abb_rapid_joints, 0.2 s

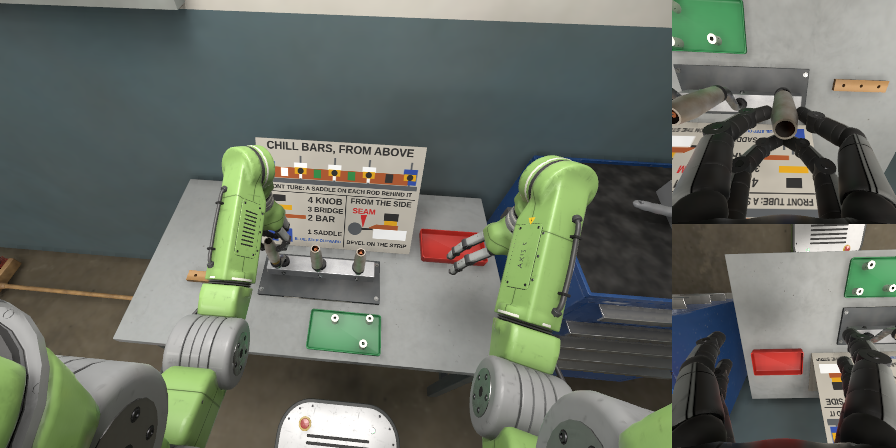R joints 15 -30 91 55 112 157 7, 439 -292 1042, 0 0 -100, 0 100 0, 126, tips 18 -74 147, 18 74 147, -18 74 147, -18 -74 147. L joints 0 -16 73 54 124 142 34, 494 200 982, 0 0 -100, -1 100 0, 23, tips 18 20 146, 18 -20 146, -18 -6 146, -18 4 147. Torso joints 800. Base. Head 5 55. Camera 105 6 1636, 57 5 -82, 9 -100 0
T_ROB_R: MoveAbsJ [14.7,-30.4,91.5,55.2,111.7,157.4,7.0], vmax, fine, tool0;
T_ROB_R: g_MoveTo 126.1;
T_ROB_R: Set_thumb [18.4,-73.8,146.7];
T_ROB_R: Set_index [18.4,73.7,146.7];
T_ROB_R: Set_middle [-18.4,73.7,146.7];
T_ROB_R: Set_ring [-18.4,-73.7,146.7];
T_ROB_L: MoveAbsJ [0.3,-16.4,72.9,53.8,124.1,142.3,34.3], vmax, fine, tool0;
T_ROB_L: g_MoveTo 23.4;
T_ROB_L: Set_thumb [18.1,19.5,146.4];
T_ROB_L: Set_index [18.4,-19.9,146.2];
T_ROB_L: Set_middle [-18.4,-6.0,146.2];
T_ROB_L: Set_ring [-18.4,4.1,146.6];
Set_torso [800.3];
Set_base [0.0,0.0,0.0];
Set_head [5.0,55.0];

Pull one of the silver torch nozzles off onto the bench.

T_ROB_R: MoveAbsJ [14.7,-30.5,91.5,55.3,111.7,157.4,7.0], vmax, fine, tool0;
T_ROB_L: MoveAbsJ [0.2,-16.7,75.7,52.5,122.1,144.8,32.4], vmax, fine, tool0;
T_ROB_L: g_MoveTo 8.0;
T_ROB_L: Set_thumb [18.1,4.5,140.4];
T_ROB_L: Set_index [18.4,0.1,138.2];
T_ROB_L: Set_middle [-18.4,15.0,135.2];
T_ROB_L: Set_ring [-18.4,-17.9,134.6];
Set_base [0.0,0.1,0.0];
Set_head [5.1,55.0];
